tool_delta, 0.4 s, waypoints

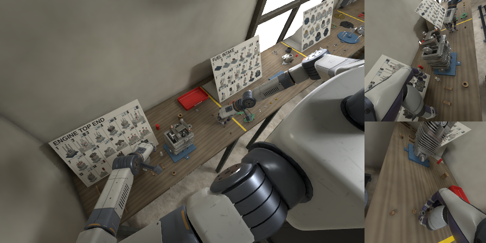R 248 935 591, 0 100 0, -100 0 -6, 5, tips 15 32 124, 15 61 126, 7 44 75, -10 40 66, -21 39 60. L -152 781 296, 0 100 0, -22 0 -98, 81, tips 15 2 124, 24 -95 125, 6 -95 125, -10 -40 66, -21 -39 59. Base. Camera 950, 0 84 54, 100 0 0

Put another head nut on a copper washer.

R500500500500500500495t500504500i501494499m499500500r500500500l500500500 L500500500500500500501t500500500m500500500r500500499l501501500 B500500500
